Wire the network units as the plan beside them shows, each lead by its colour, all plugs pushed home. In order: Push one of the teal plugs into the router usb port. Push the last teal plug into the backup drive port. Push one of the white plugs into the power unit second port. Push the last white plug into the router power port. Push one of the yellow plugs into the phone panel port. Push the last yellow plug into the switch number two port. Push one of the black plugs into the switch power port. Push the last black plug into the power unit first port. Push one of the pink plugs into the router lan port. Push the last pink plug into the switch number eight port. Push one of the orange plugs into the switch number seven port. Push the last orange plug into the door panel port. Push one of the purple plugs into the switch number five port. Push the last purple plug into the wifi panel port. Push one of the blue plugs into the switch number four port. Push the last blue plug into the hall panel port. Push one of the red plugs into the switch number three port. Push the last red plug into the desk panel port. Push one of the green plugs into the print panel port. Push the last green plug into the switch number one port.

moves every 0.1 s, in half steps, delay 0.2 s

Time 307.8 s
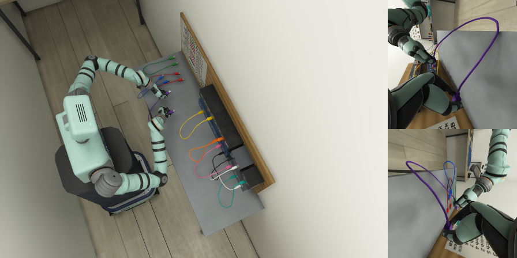C570 R474895418564571529459500591003t513529604i513551605m505538553e465893318 L464902451563571532455500589003t513472604i514450605m505462553e360866484

R529436413498508500500 L522456399497504506500t503480492i504520491
R533440412500510500500 L528462399497502506500t501488496i502512496
R539444412500512500500e522470437 L530468400497500506500t501489496
R541450411498512500500e517472434 L532470400495500507500
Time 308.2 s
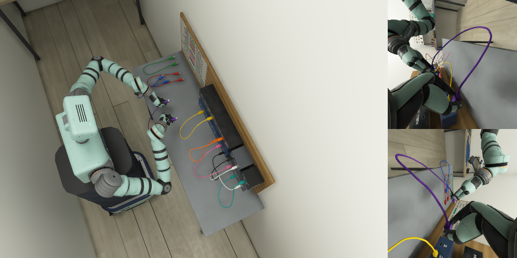C570 R480881400566571525465500594002t513529604i513551605m505538553e471887305 L467892430561574528459500591003t513472604i513450605m505462553e376868481

R541456409498512500500 L532470400495500507500t501487496i502513495
R543462409500512500500 L532472400497500506500t501488497i502512496
R545464411500514500500 L532470400497500506500t501487496i502513495
R545466411500514500500e492474426 L530470400495500507500t502484494i503515494e588492435
